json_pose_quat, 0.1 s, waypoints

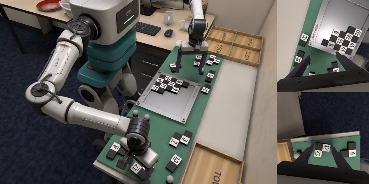R 444 -484 47, 1 0 -100, -96 27 -1, 78. L 447 111 90, 0 0 -100, -88 -48 0, 112. Base. Camera 586 -760 788, -32 62 -72, 89 45 -1
{"right": {"position": [0.444, -0.484, 0.047], "rotation": [0.003, -0.605, 0.796, -0.001], "gripper": 0.078}, "left": {"position": [0.447, 0.111, 0.090], "rotation": [0.001, 0.860, -0.511, 0.000], "gripper": 0.112}, "base": [0.000, 0.000, 0.000]}

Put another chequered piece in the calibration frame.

{"right": {"position": [0.443, -0.484, 0.047]}, "left": {"position": [0.469, 0.178, 0.090], "rotation": [0.001, 0.924, -0.382, -0.002]}}
